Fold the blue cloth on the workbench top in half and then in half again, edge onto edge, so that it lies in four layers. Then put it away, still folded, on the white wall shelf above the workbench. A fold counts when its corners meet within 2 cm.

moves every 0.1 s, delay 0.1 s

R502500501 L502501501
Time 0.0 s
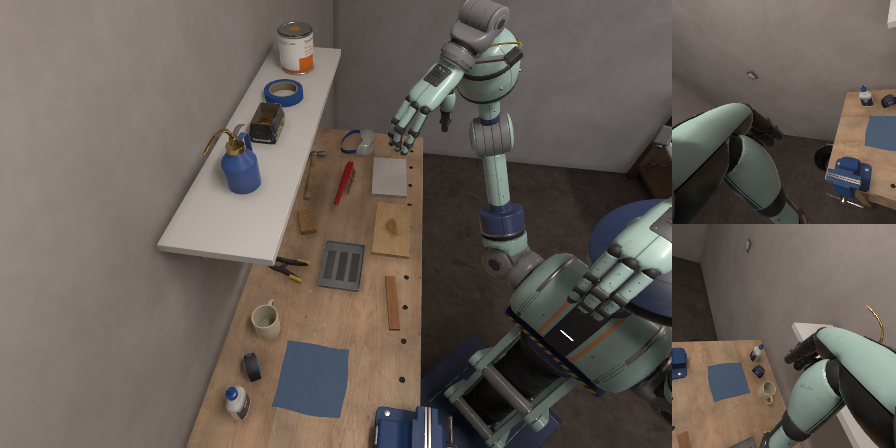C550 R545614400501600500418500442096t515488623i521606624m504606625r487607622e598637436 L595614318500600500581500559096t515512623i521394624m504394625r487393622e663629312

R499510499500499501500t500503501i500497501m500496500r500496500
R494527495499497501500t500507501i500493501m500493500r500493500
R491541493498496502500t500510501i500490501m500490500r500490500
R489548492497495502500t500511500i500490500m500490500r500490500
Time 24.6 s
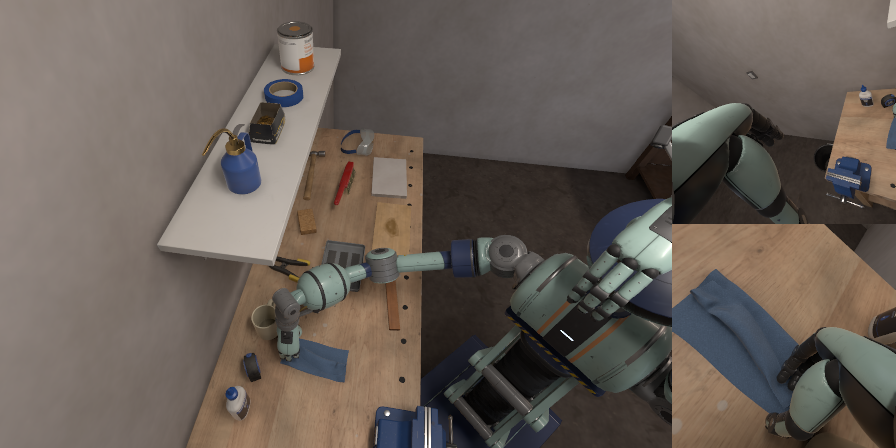C550 R471780367506590542488543410036t515521624i521573626m504572625r488573621e539736409 L595614318500600500581500559096t515512623i521394624m504394625r487393622e663629312

hold
hold
R502494500
R502490499
R501486494
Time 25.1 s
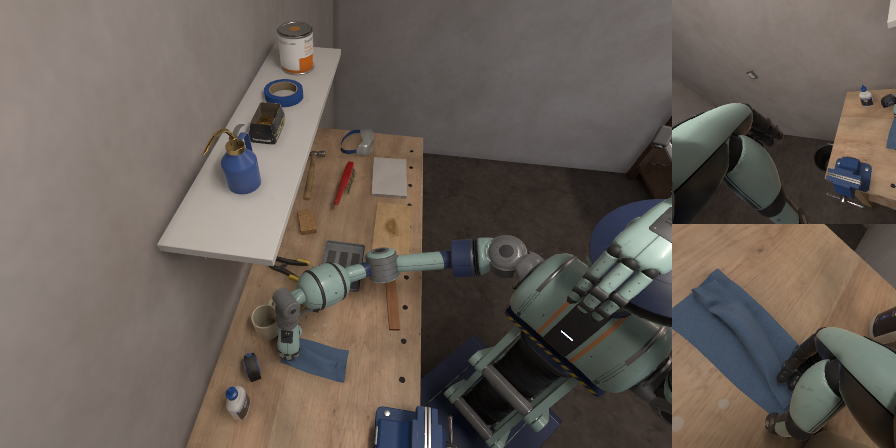C550 R471779367506590542488543410036t515521624i521573626m504572625r488573621e539735409 L595614318500600500581500559096t515512623i521394624m504394625r487393622e663629312

R500486489
R499489483
R500495482
R501498488
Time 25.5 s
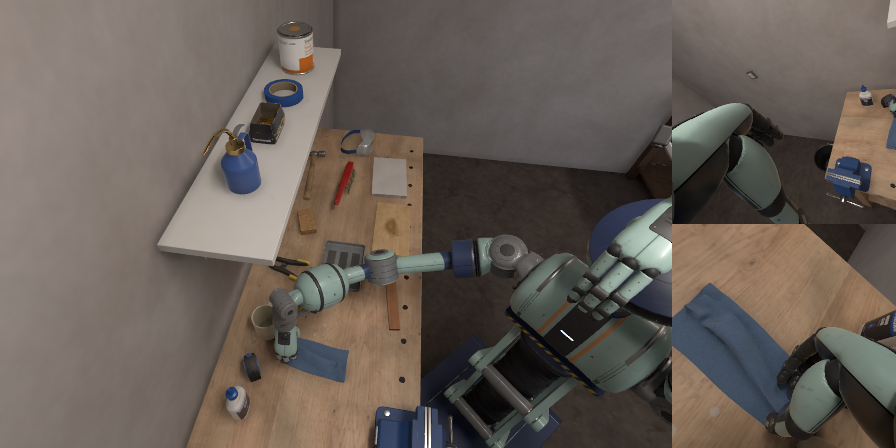C550 R469774361506590542488543410036t515521624i521573626m504572625r488573621e538732402 L595614318500600500581500559096t515512623i521394624m504394625r487393622e663629312

hold
hold
hold
hold
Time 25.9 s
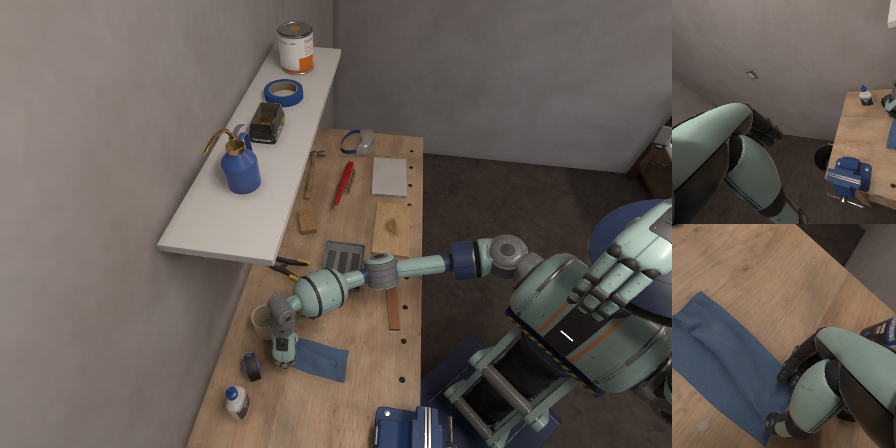C550 R469774359506590542488543410036t515521624i521573626m504572625r488573621e538731401 L595614318500600500581500559096t515512623i521394624m504394625r487393622e663629312

R509501496499507500500
R515502491499514500500
R517503490499517500500e501506496
R517503491500517500500e501504496
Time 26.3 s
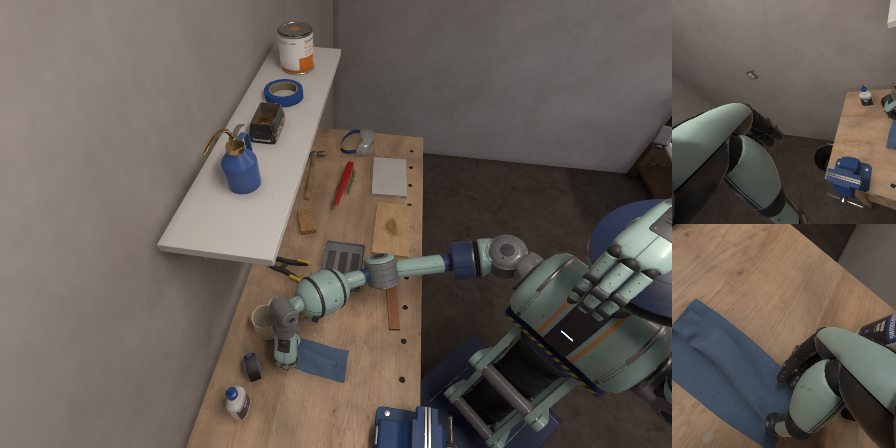C550 R472775357511591541477542412036t515521624i521573626m504572625r488573621e539735404 L594614318500600500581499559096t515512623i521394624m504394625r487393622e663629312

R517504492500517500500
R516507492499515500500
R511510496499510500500
R507512501
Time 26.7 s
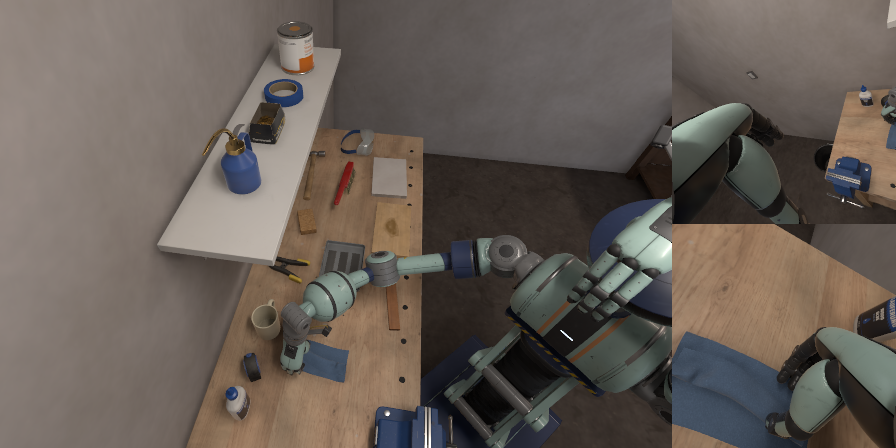C550 R478778353519591537458542420036t515521624i521573626m504572625r488573621e540739408 L595614318500600500581500559096t515512623i521394624m504394625r487393622e663629312

R506508506500501500500
R506502508
R506499510
R506499510
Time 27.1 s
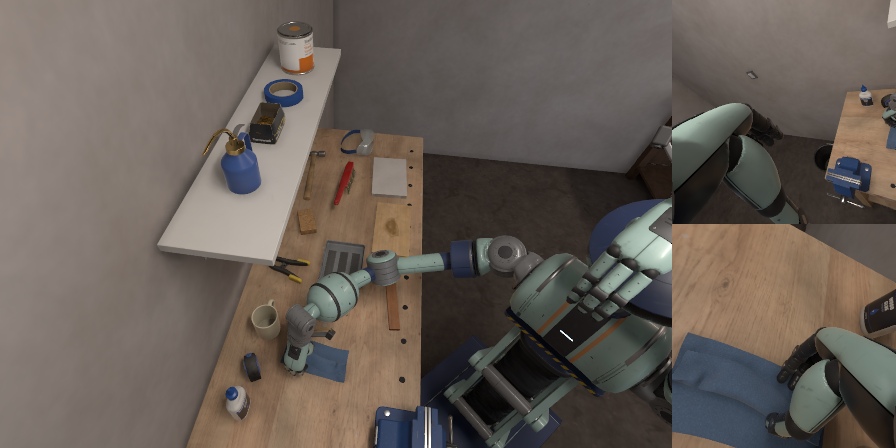C550 R480781355520591537456542421036t515521624i521573626m504572625r488573621e541740411 L594614318500600500581499559096t515512623i521394624m504394625r487393622e663629312

R506499511
R507500511
R507500511
R506499510
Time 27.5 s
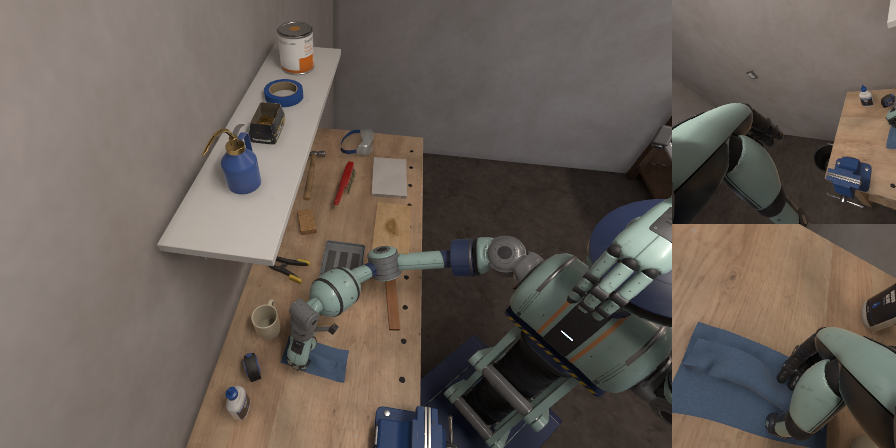C550 R482781359520591537456542421036t515521624i521573626m504572625r488573621e542741416 L595614318500600500581500559096t515512623i521394624m504394625r487393622e663629312

R505499507
hold
hold
hold
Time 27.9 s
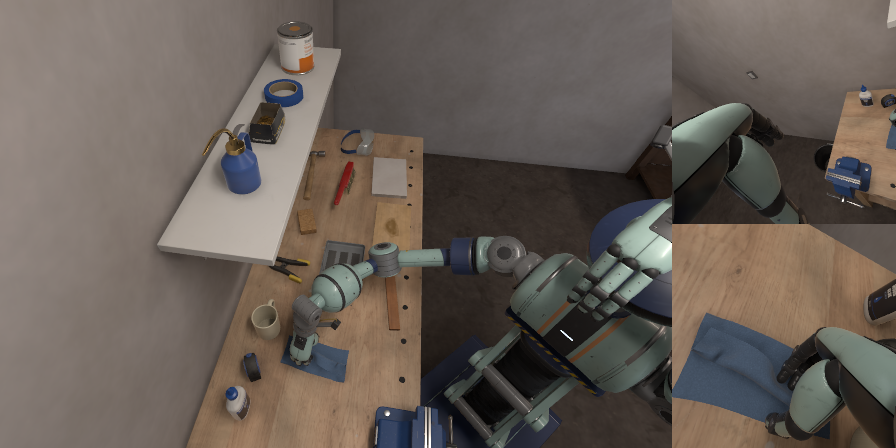C550 R483781361520591537456542421036t515521624i521573626m504572625r488573621e543741418 L595614318500600500581500559096t515512623i521394624m504394625r487393622e663629312

R500497497
R499495493
R500495487
R503497483
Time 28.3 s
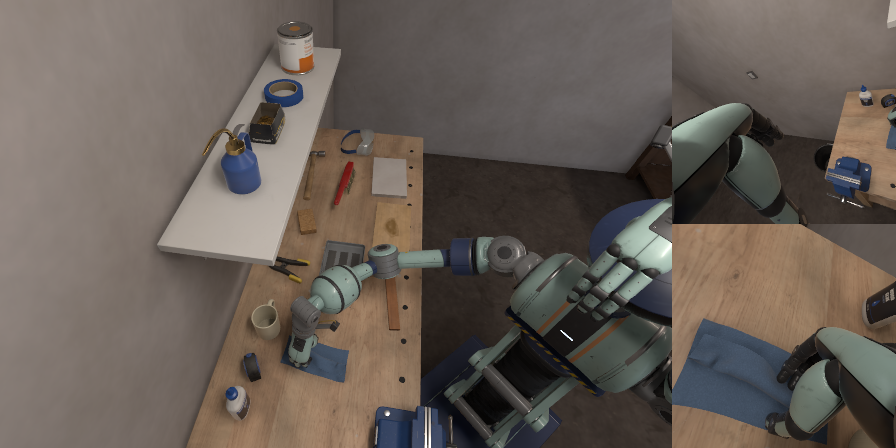C550 R482779358520591537456542421036t515521624i521573626m504572625r488573621e542741415 L595614318500600500581500559096t515512623i521394624m504394625r487393622e663629312

R509499481
R514500485
R516502491
R515503497
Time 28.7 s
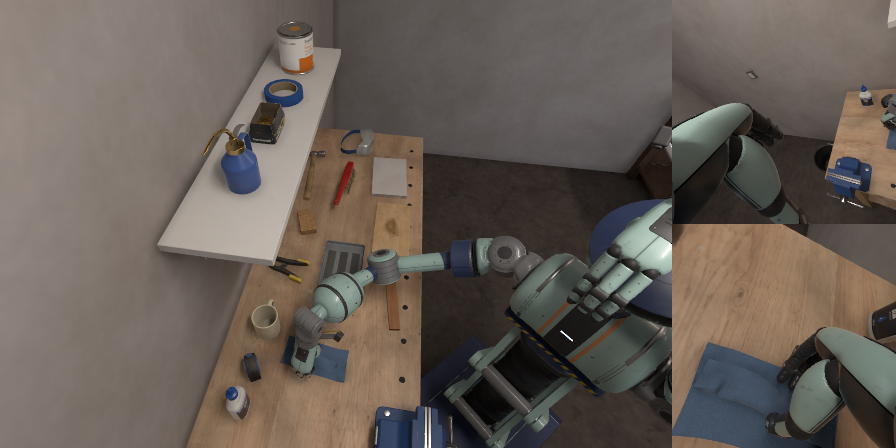C550 R486780351520591537456542421036t515521624i521573626m504572625r488573621e542742412 L595614318500600500581499559096t515512623i521394624m504394625r487393622e663629312

R510502500
hold
hold
R499496498495495502500t500501500i500497500m500498500r500499500
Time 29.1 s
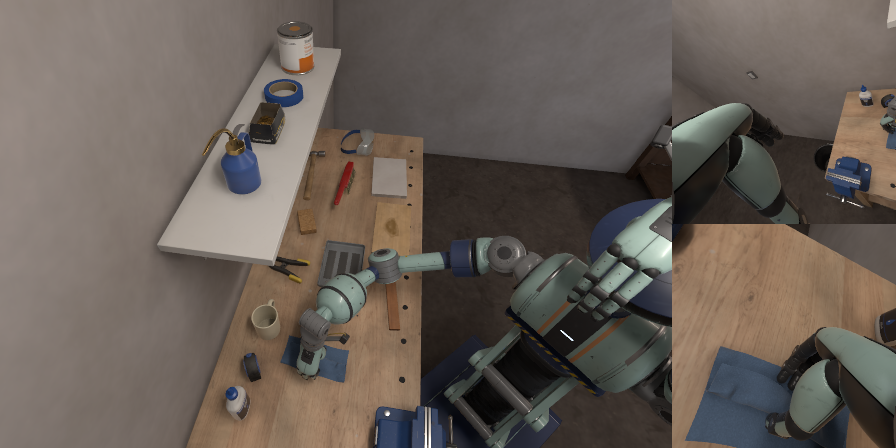C550 R488780351520591537456542421036t515521624i521573626m504572625r488573621e542743413 L595614318500600500581500559096t515512623i521394624m504394625r487393622e663629312

R498494497491489503500t500505500i500494500m500495500r500496500
R498493499489487504500i500494500m500495500
R498494502488487504500i500495500m500495500r500496500
R497496501488486504500t500503500r500496500
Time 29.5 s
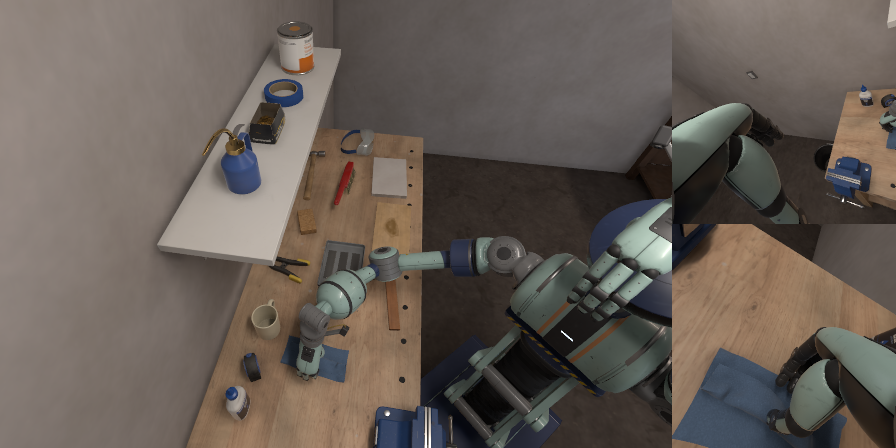C550 R487778349510596526469528409026t515526624i521566626m504567625r488569621e544744417 L595614318500600500581500559096t515512623i521394624m504394625r487393622e663629312

R497498499488486503500t500501500i500497499m500499500r500496500
R497500498489487503500t501509498i500494498m500498499
R496501499489487503500t500501500i500501500m500499500
R496501499489486503500t500502500i500499500m500499500
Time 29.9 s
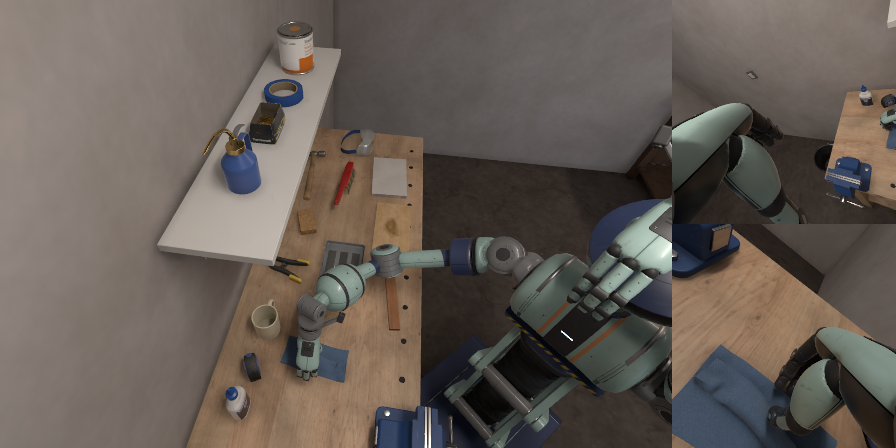C550 R484779348501599512487512402017t516531623i521562624m504564625r488565621e545746420 L595614318500600500581500559096t515512623i521394624m504394625r487393622e663629312

R496500499488486503500t500506498i500497499m500497499
R497501499488487503500t499499500i500502500m500501500
R497501499488487503500t499497501i500503501
R497501498489487503500m500502501
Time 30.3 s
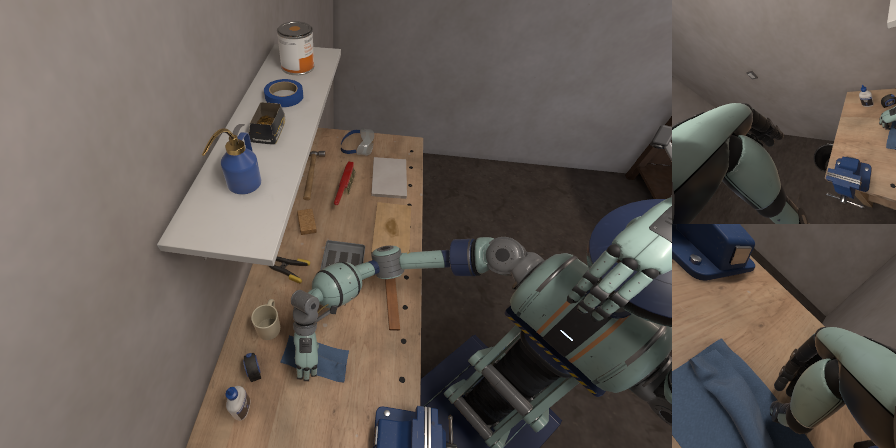C550 R482779346496600494507495400018t515531623i521564625m504565625r488565621e546748419 L595614318500600500581500559096t515512623i521394624m504394625r487393622e663629312

R497501498490487502500t500498501
R498504499492490502500
R500508501495494501500
R502508503496498500500
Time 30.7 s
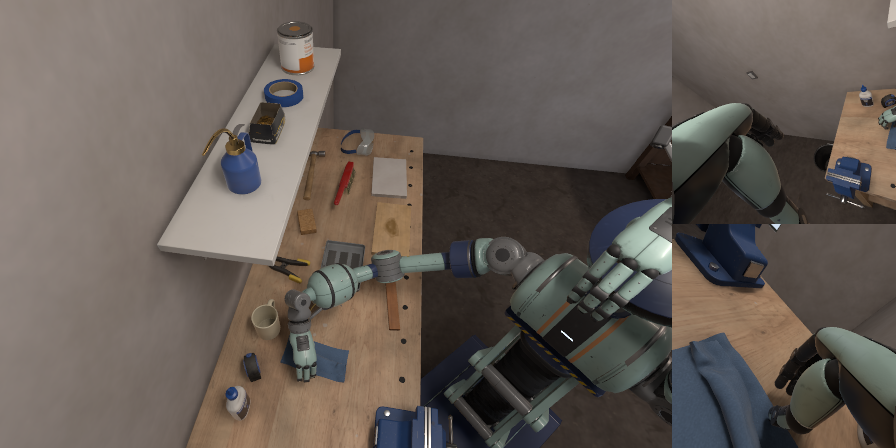C550 R480781345495598482521484404021t515529624i521565626m504565625r488565621e546749416 L595614318500600500581500559096t515512623i521394624m504394625r487393622e663629312

R503504505497500500500
R504501507500500500500
R505500507502500501500
R506499508503500501500
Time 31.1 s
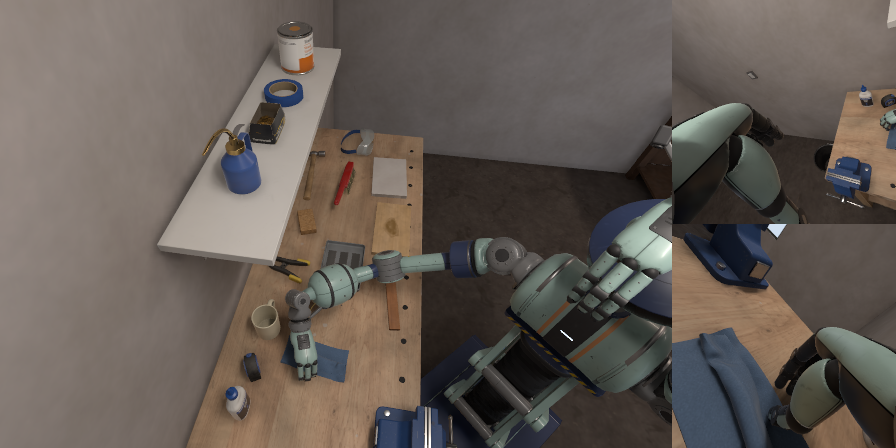C550 R481782347495598481522483404021t515529624i521565626m504565625r488565621e547750418 L595614318500600500581500559096t515512623i521394624m504394625r487393622e663629312

R507500509504500501500
R507500510506500501500
R507500510507501502500
R505500507
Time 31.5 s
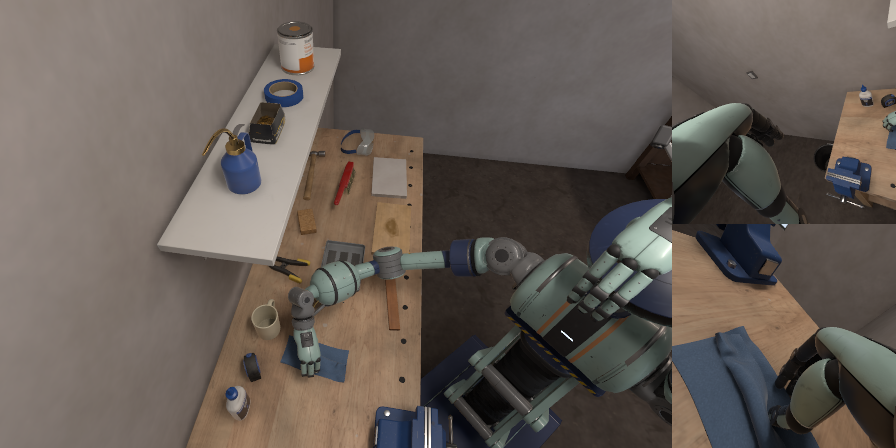C550 R483783351493599489522491403021t515529624i521565626m504565625r488565621e547749421 L595614318500600500581500559096t515512623i521394624m504394625r487393622e663629312

hold
R502499501
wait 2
R503499502500505500500
R504499504500510500500
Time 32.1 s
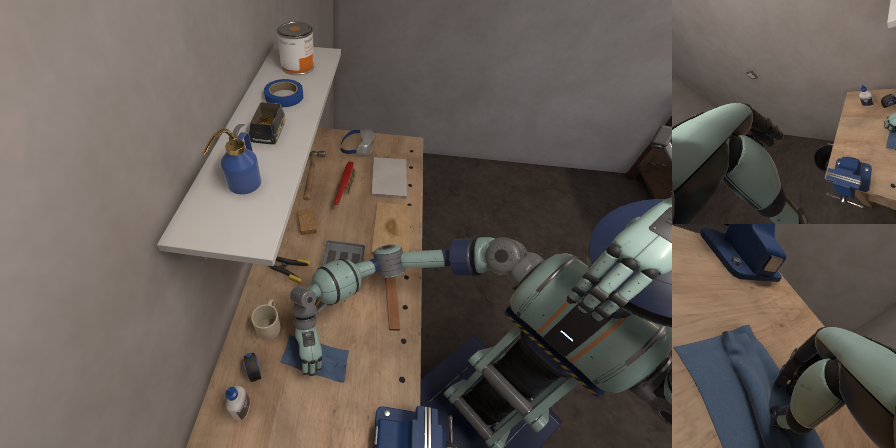C550 R483783351493599490521492403021t515529624i521565626m504565625r488565621e548750423 L594614318500600500581500559096t515512623i521394624m504394625r487393622e663629312

R505500505501513500500
R505500504501513500500
R504499502500508500500
R502499502500503500500
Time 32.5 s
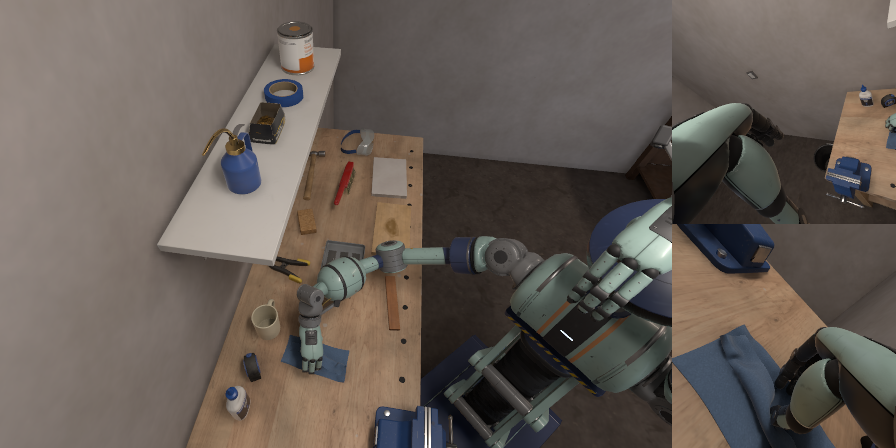C550 R485783353492599493504493400021t515529624i521565626m504565625r488565621e551751428 L595614318500600500581500559096t515512623i521394624m504394625r487393622e663629312

hold
hold
hold
R502499501
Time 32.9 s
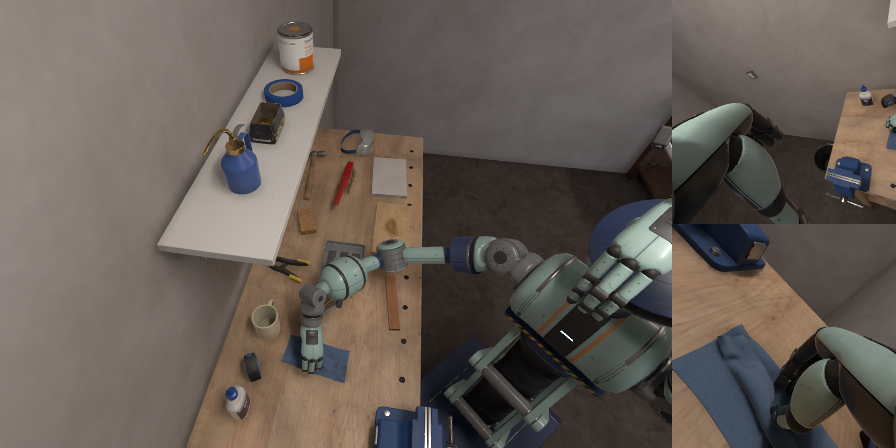C550 R485783353492599493503493400021t515529624i521565626m504565625r488565621e551751428 L595614318500600500581500559096t515512623i521394624m504394625r487393622e663629312

hold
R502499502
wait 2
R502500501
hold
R503499501501496500500
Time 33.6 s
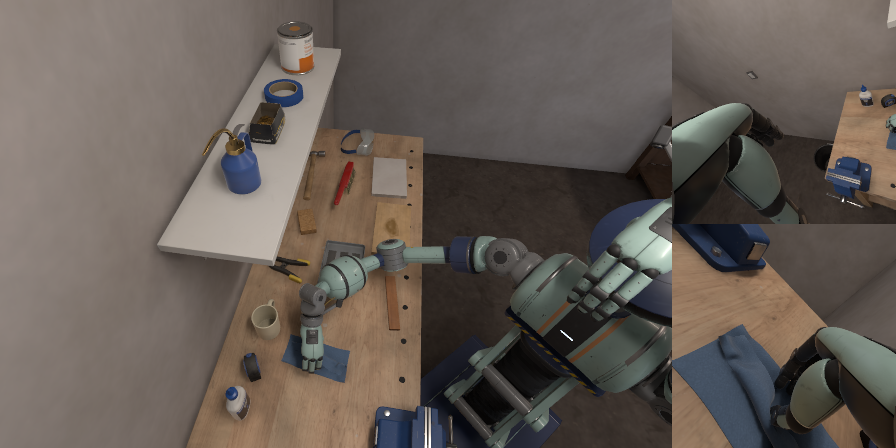C550 R485783353492599493503493400021t515529624i521565626m504565625r488565621e551751429 L595614318500600500581500559096t515512623i521394624m504394625r487393622e663629312

R504499501502489500500
R504499501501483501500
R505500502500481501500
R506499502500481500500
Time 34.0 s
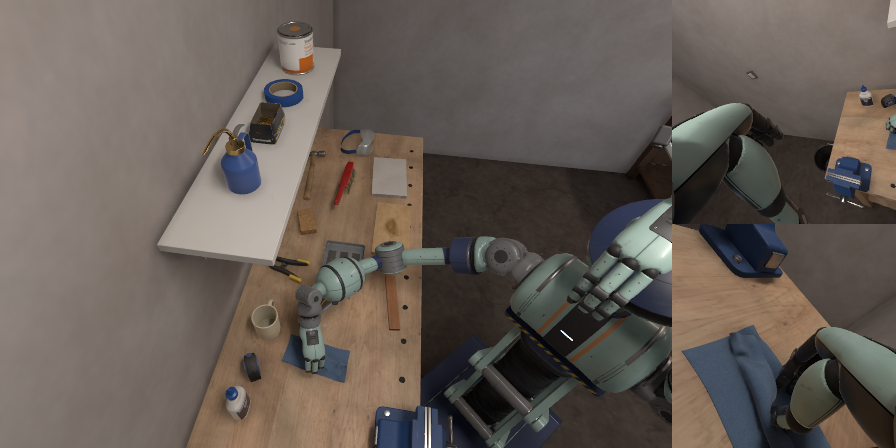C550 R486783353492599493524495403021t515529624i521565626m504565625r488565621e548750425 L595614318500600500581500559096t515512623i521394624m504394625r487393622e663629312

R506499503500481500500
R504499503500485500500
R503499502500492500500
hold
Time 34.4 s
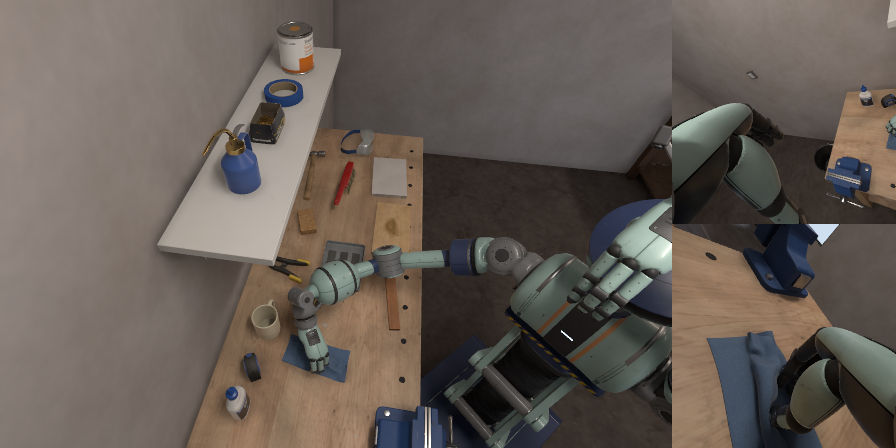C550 R487783354494599492544495410021t515529624i521565626m504565625r488565621e546748420 L595614318500600500581500559096t515512623i521394624m504394625r487393622e663629312

hold
R503496500507503503500
R504492500514505507500
R504490501517507507500
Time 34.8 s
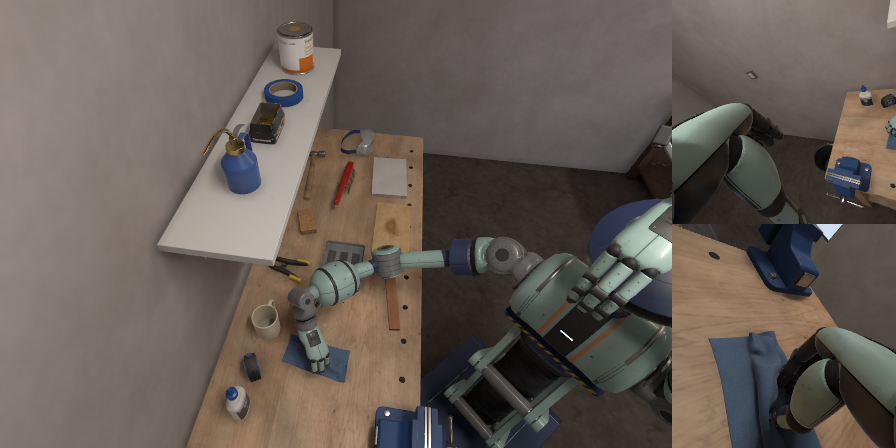C550 R488782354490599502541506409021t515529624i521565626m504565625r488565621e546747421 L594614318500600500581500559096t515512623i521394624m504394625r487393622e663629312

R505491503517509505500
R505492504516512503500e493489488
R505493506514513502500
R504495508513515501500
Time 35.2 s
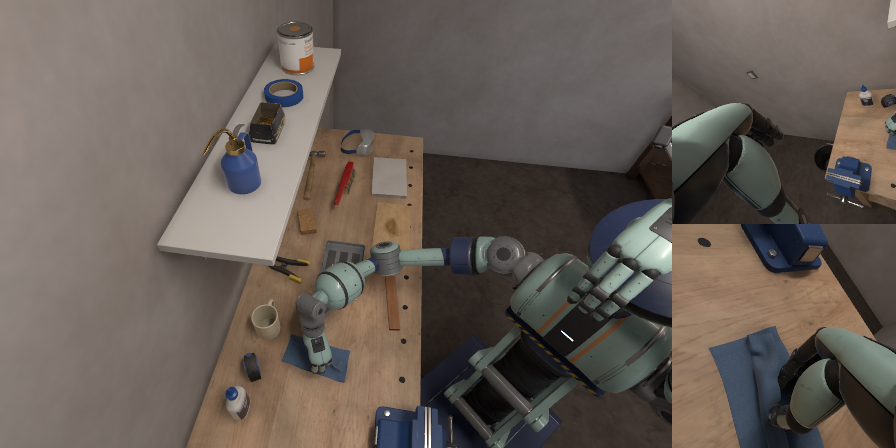C550 R489779356487596526526529408021t515529624i521565626m504565625r488565621e544742421 L595614318500600500581499559096t515512623i521394624m504394625r487393622e663629312

R505498509512516501500
R505500510510517500500
R505502512508517498500
R504504513506518498500
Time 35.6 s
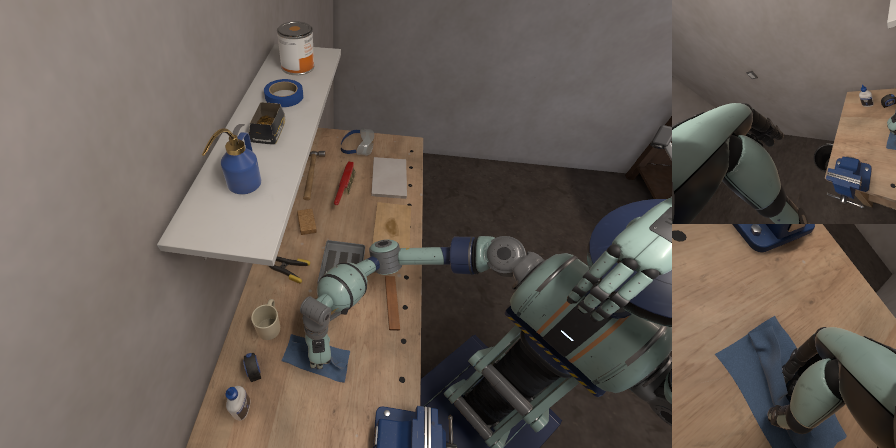C550 R491779361496590543504543410021t515529624i521565626m504565625r488565621e544741421 L595614318500600500581500559096t515512623i521394624m504394625r487393622e663629312

R503504512503517498500
R503502508501511499500
R502500504
hold
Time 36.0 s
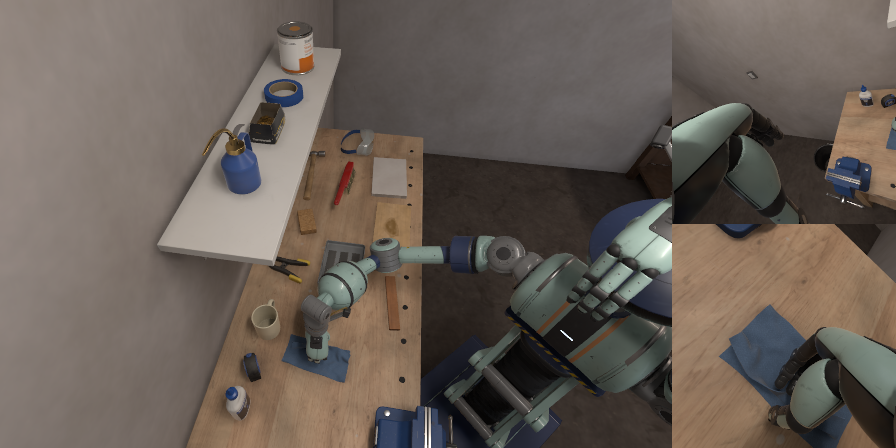C550 R491780364505589546490546412021t515529624i521565626m504565625r488565621e544742422 L595614318500600500581500559096t515512623i521394624m504394625r487393622e663629312

hold
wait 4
R499500505500503500500
R496501510500506500500
R491502513499508500500
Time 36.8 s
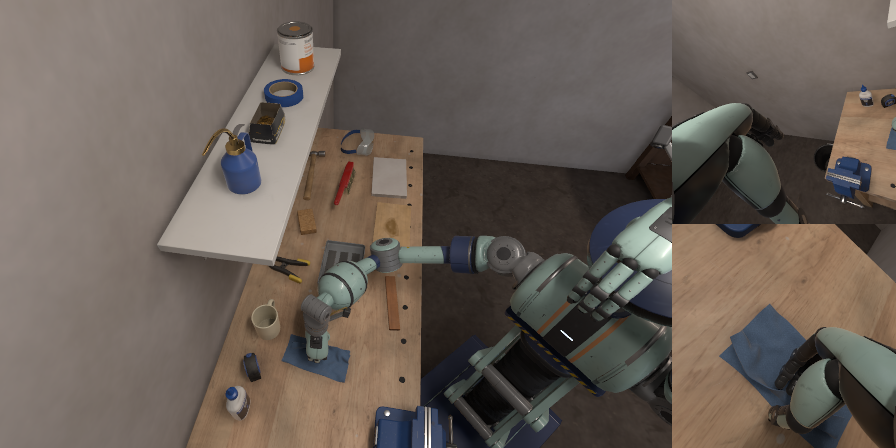C550 R491780365506589546488546412021t515529624i521565626m504565625r488565621e544742423 L595614318500600500581500559096t515512623i521394624m504394625r487393622e663629312

R487501512498508500500
R482501512498507500500
R480500512498506501500
R478500512498504501500
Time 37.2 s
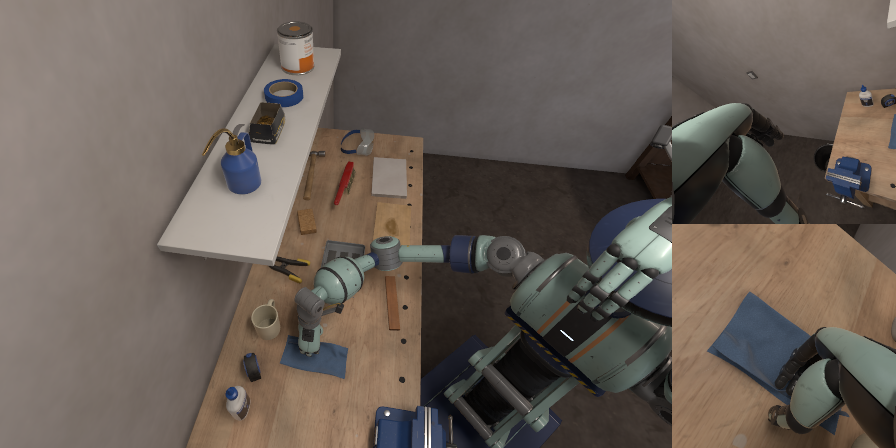C550 R484781370511590543479544413021t515529624i521565626m504565625r488565621e544741423 L595614318500600500581500559096t515512623i521394624m504394625r487393622e663629312

R478499512498502501500
R479499511
R483499510
R488499509
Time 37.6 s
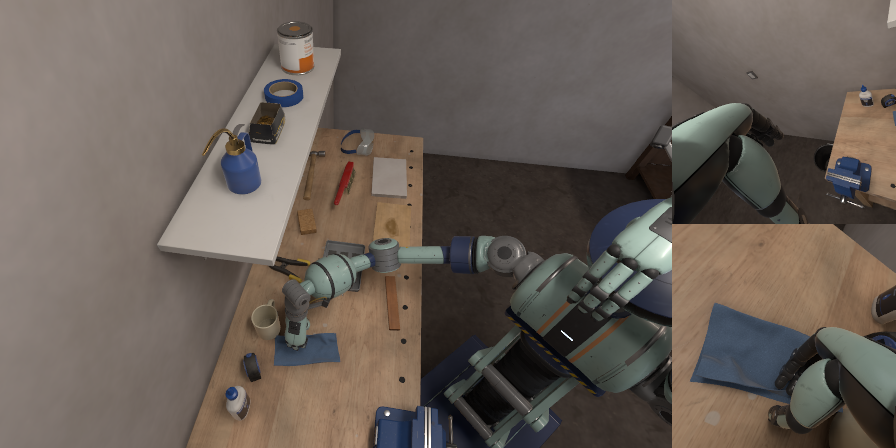C550 R475781374512591540476542412021t515529624i521565626m504565625r488565621e542738419 L595614318500600500581500559096t515512623i521394624m504394625r487393622e663629312

R492499509
R497500506
hold
hold
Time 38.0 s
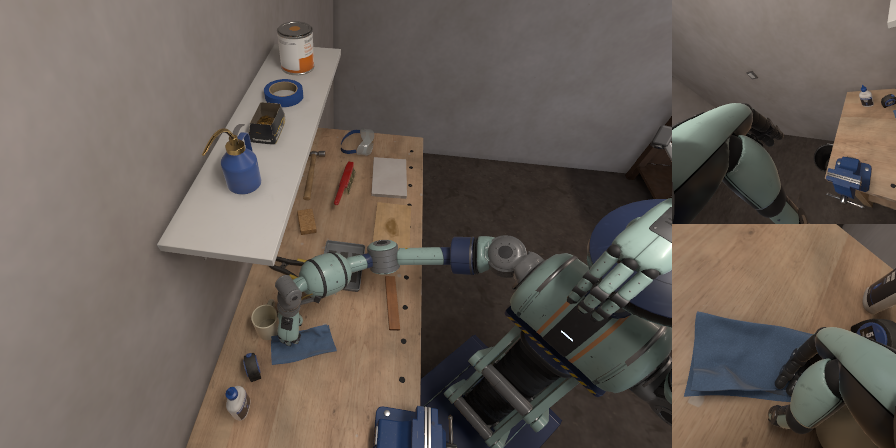C550 R471781377512591540476542412021t515529624i521565626m504565625r488565621e541737417 L595614318500600500581500559096t515512623i521394624m504394625r487393622e663629312

R503499501
hold
R504499500
R507500498
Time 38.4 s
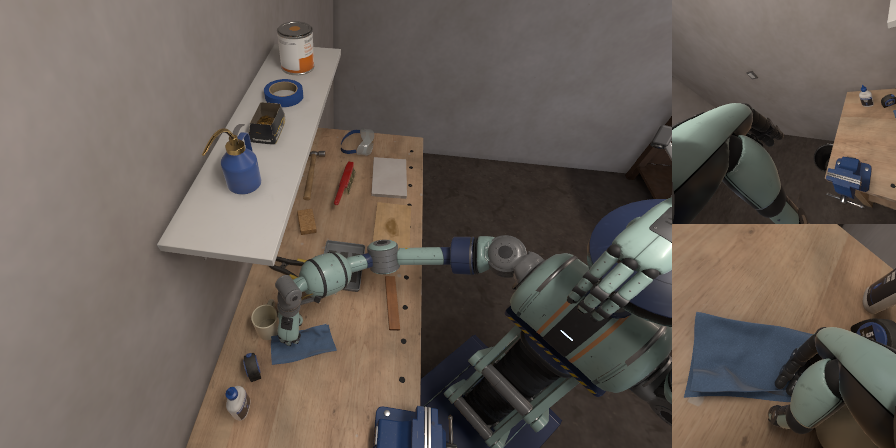C550 R471781377511591541476542412021t515529624i521565626m504565625r488565621e541737418 L595614318500600500581500559096t515512623i521394624m504394625r487393622e663629312

R512500496
R518499494
R522499493
R524499491
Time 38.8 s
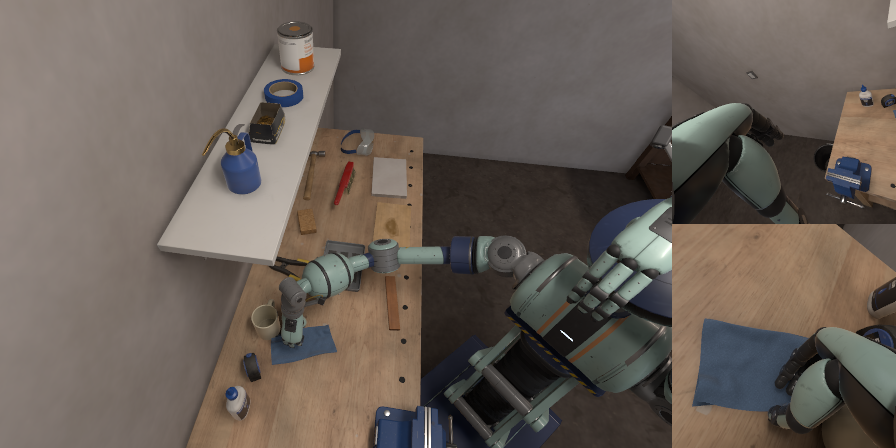C550 R476781374511591541476542413021t515529624i521565626m504565625r488565621e543739421 L595614318500600500581499559096t515512623i521394624m504394625r487393622e663629312

R525500491
R524500491
R523499492
R520499493
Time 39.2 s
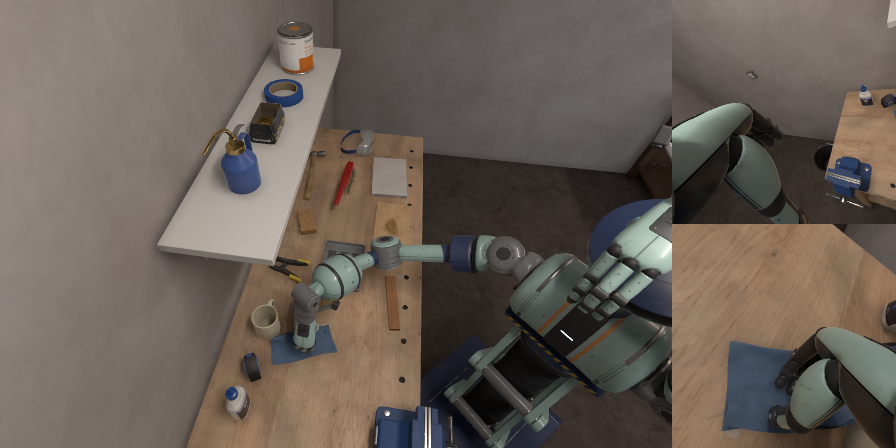C550 R485781370511591541476542413021t515529624i521565626m504565625r488565621e545742426 L595614318500600500581500559096t515512623i521394624m504394625r487393622e663629312

R515499496
R508499498
hold
hold
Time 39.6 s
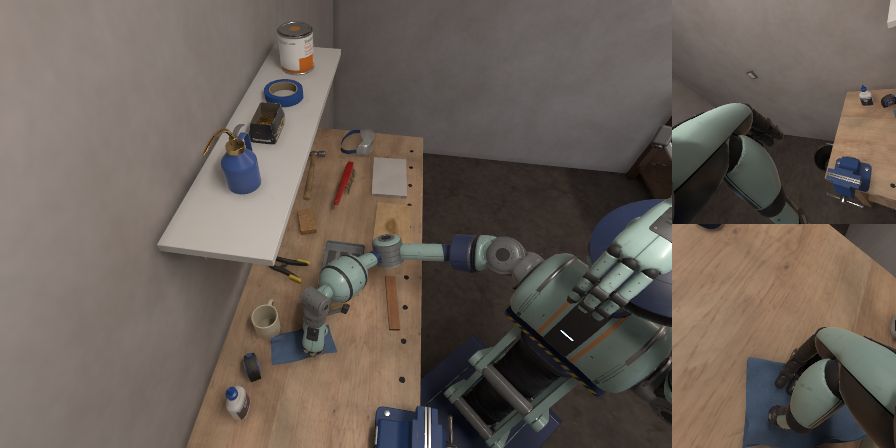C550 R490781368511591541476542413021t515529624i521565626m504565625r488565621e546743427 L595614318500600500581500559096t515512623i521394624m504394625r487393622e663629312

hold
R501502501t500497500i500503500m500503500r500503500
R502504501t500493500i500507500m500506500r500507500
R503504501t500491500i500509500m500509500r500509500
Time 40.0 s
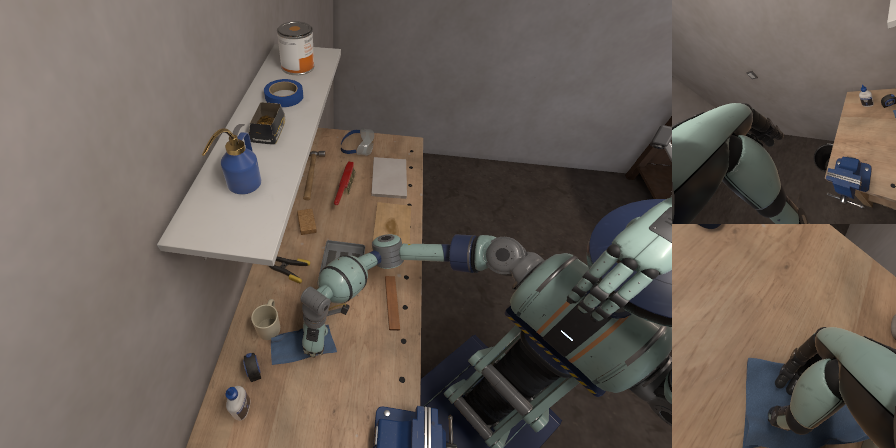C550 R490782368511591541476542413026t515526624i521566625m504568625r488568621e546743427 L595614318500600500581500559096t515512623i521394624m504394625r487393622e663629312

R504502501i500509500
R508503501i500509501m500507501
R514503500i500509501m500506501
R520503500i501509501m500506501 L501501500
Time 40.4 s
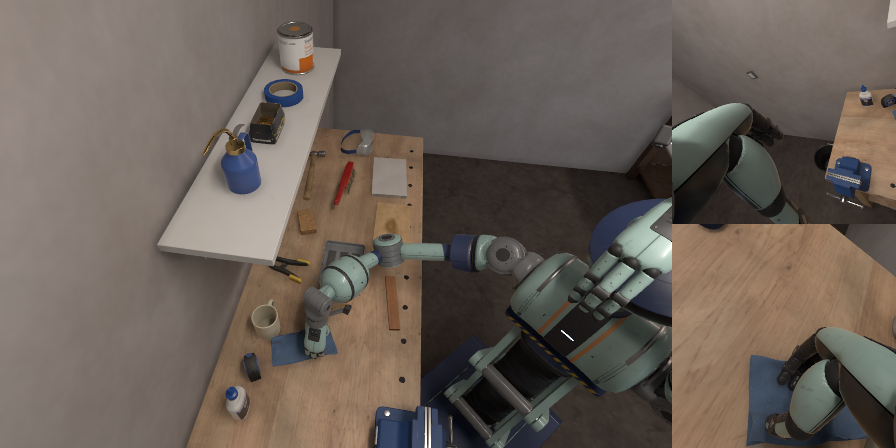C550 R492782368511591540476542412037t515520624i520571625m504573625r488575621e547743429 L595614318500600500581500559096t515512623i521394624m504394625r487393622e663629312

R524504501i501509501
R526504501500500499500i501509501m500505501
R526505501
R525505501e502502502
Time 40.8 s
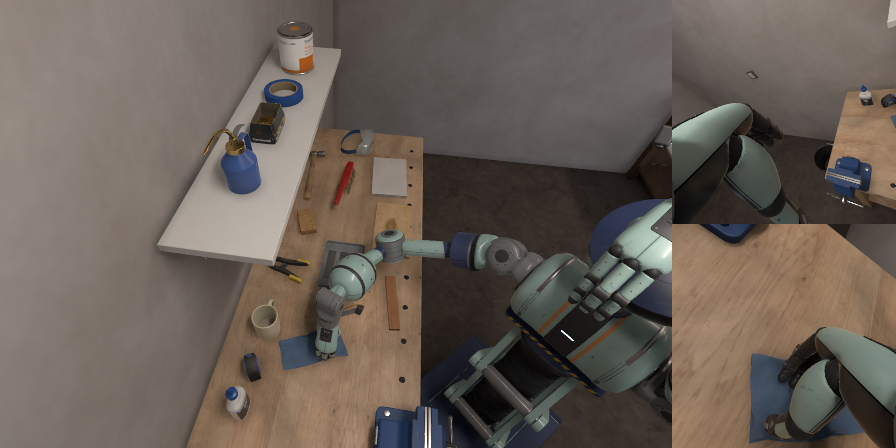C550 R502781367510591539475541412040t515519624i521574625m504576625r488575621e550744434 L595614318500600500581500559096t515512623i521394624m504394625r487393622e664629312

R524505501
R519505502i501507501
R514505502m501502501
R509502502
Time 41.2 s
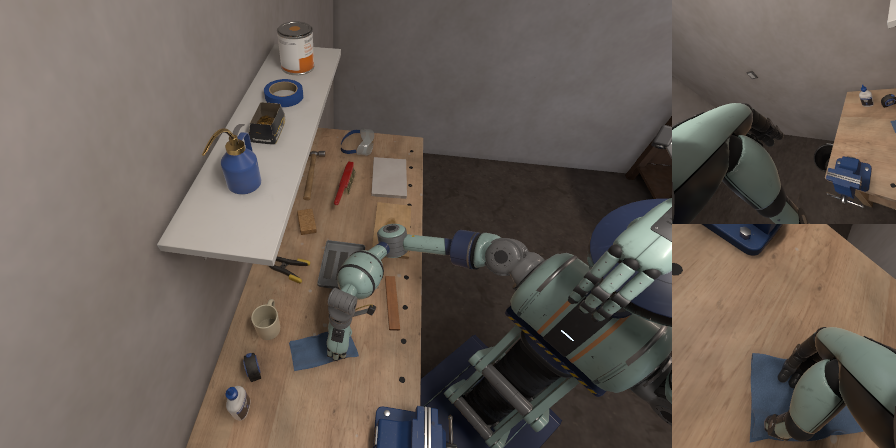C550 R508781367510591539475541412041t515519624i521574625m504576625r488575621e551743438 L595614318500600500581500559096t515512623i521394624m504394625r487393622e664629312

R505497502i502507502
R502488503m500501501
R501479502500501500500m500499501
R500476502499506502500i499498500m499497500
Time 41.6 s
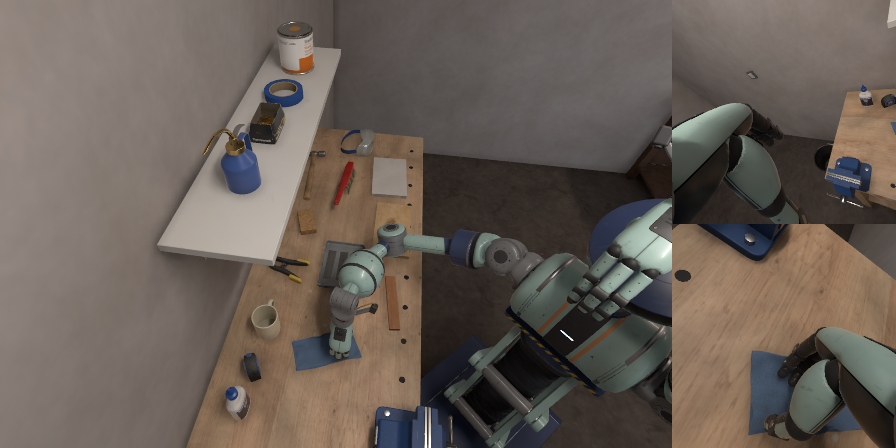C550 R509777367511591540476541412045t515519624i522581627m505577626r488575621e551741438 L594614318500600500581499559096t515512623i521394624m504394625r487393622e664629312

R500479502497511504500i499494499
R499486503495515504500m500498499
R498492503495517505500
R498495502495517505500
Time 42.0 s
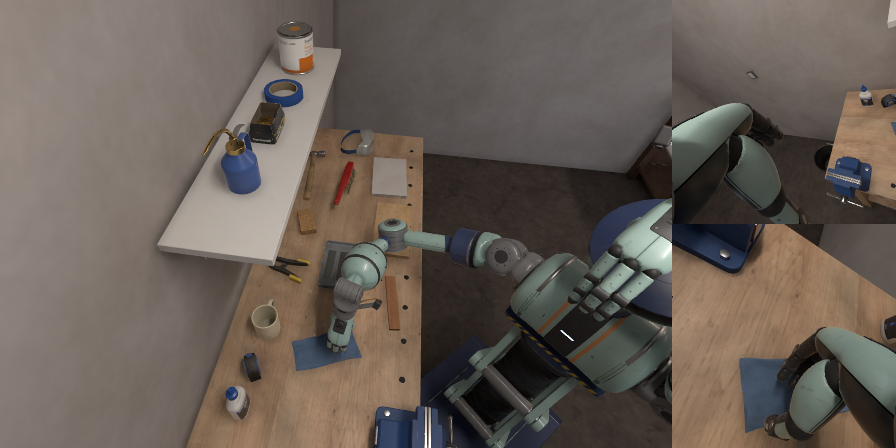C550 R508771367513594533457535417040t515519624i521575626m504574625r488575621e552739441 L595614318500600500581500559096t515512623i521394624m504394625r487393622e664629312

R498496502495517505500
R498495502495517505500
R498495503495516505500
R499495503494516505500
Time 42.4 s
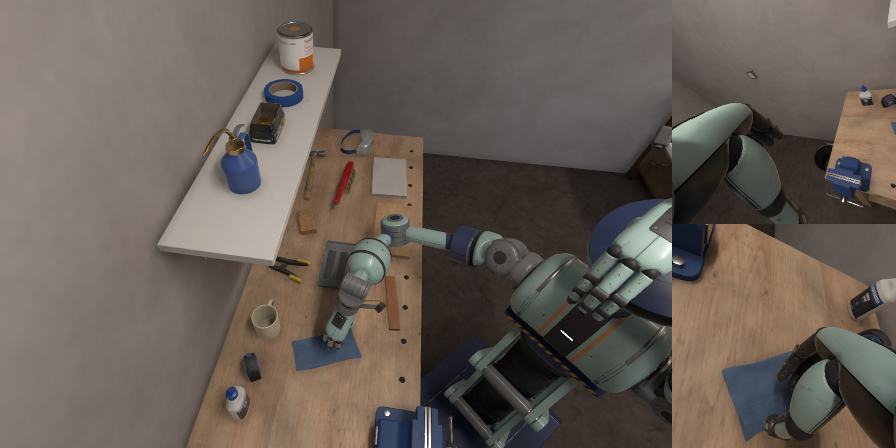C550 R507769367512597523436526428040t515519624i521575626m504574625r488575621e554738446 L595614318500600500581499559096t515512623i521394624m504394625r487393622e664629312

R499496503494517505500
R499496502495517505500
R499495503495517505500
R499495503495517505500
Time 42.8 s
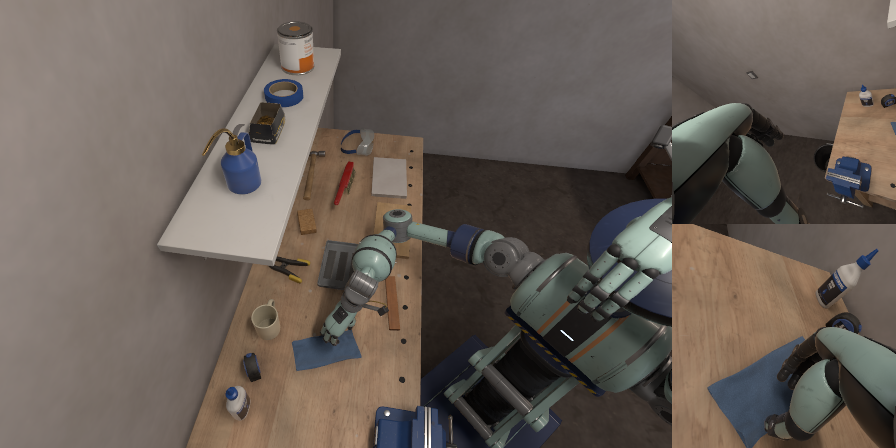C550 R506768367510599513418515444040t515519624i521575626m504574625r488575621e556737449 L595614318500600500581500559096t515512623i521394624m504394625r487393622e664629312

R498495503495517505500
R499496502495516505500
R499495502495516505500
R499496503495517505500
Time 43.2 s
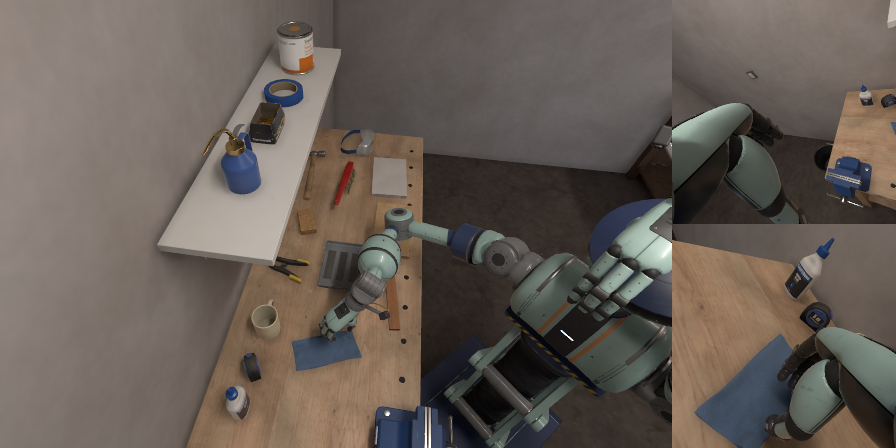C550 R505766367505600504407506464040t515519624i521575626m504574625r488575621e557737450 L595614318500600500581500559096t515512623i521394624m504394625r487393622e664629312

R499496503495516505500
R500497502497510503500
hold
hold
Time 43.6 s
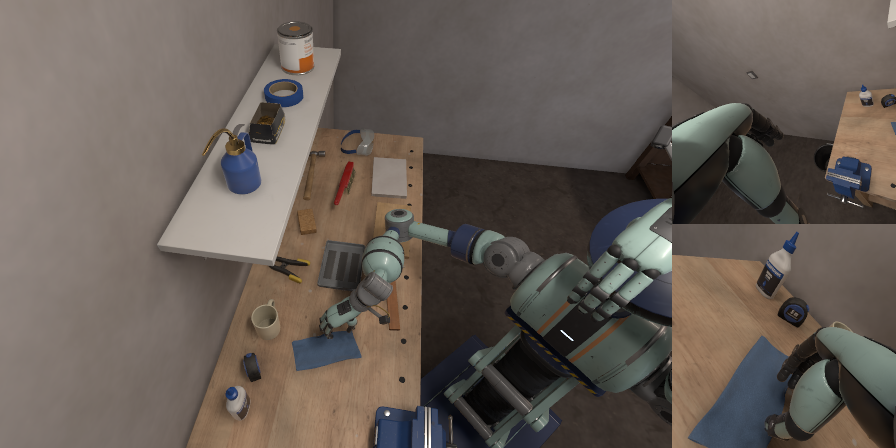C550 R504765367500600499402500479040t515519624i521575626m504574625r488575621e557739450 L595614318500600500581500559096t515512623i521394624m504394625r487393622e664629312

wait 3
R501500502
hold
R501500503
hold
hold
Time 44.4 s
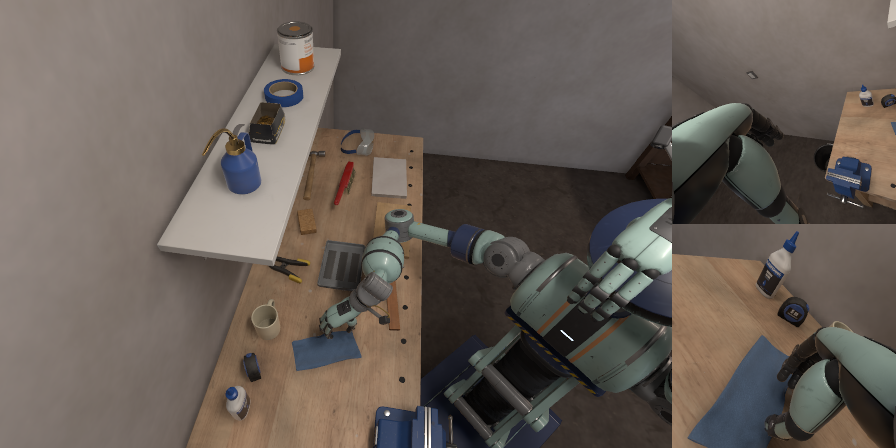C550 R504765367500600500402500479040t515519624i521575626m504574625r488575621e558738450 L595614318500600500581500559096t515512623i521394624m504394625r487393622e664629312

R489511495
R477523490500500501500
R475530488
R480529491
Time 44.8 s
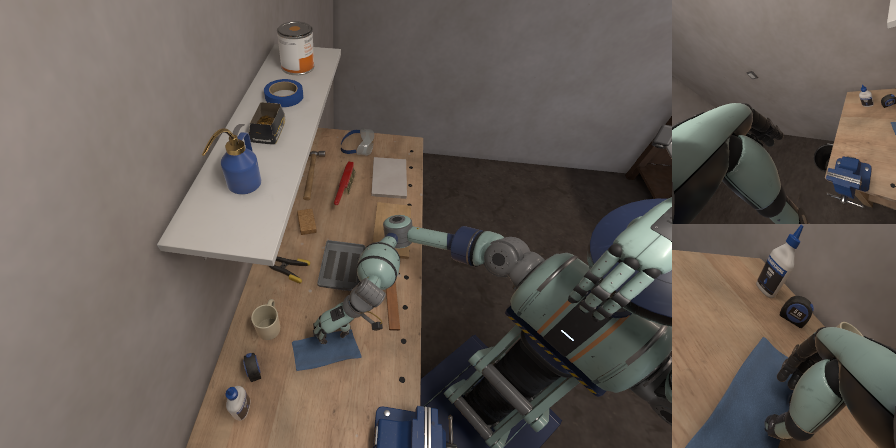C550 R496773364500600500402500479040t515519624i521575626m504574625r488575621e556744445 L595614318500600500581500559096t515512623i521394624m504394625r487393622e664629312

R487526495
R494523498
R499518500
R501514501
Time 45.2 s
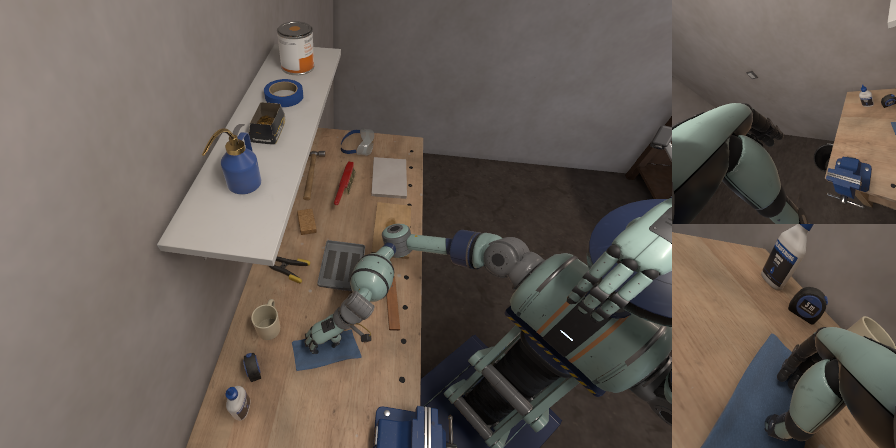C550 R493783362500600500402500478040t515519624i521575626m504574625r488575621e557749442 L595614318500600500581500559096t515512623i521394624m504394625r487393622e664629312

R501508501
hold
hold
Ri499499499m499501500
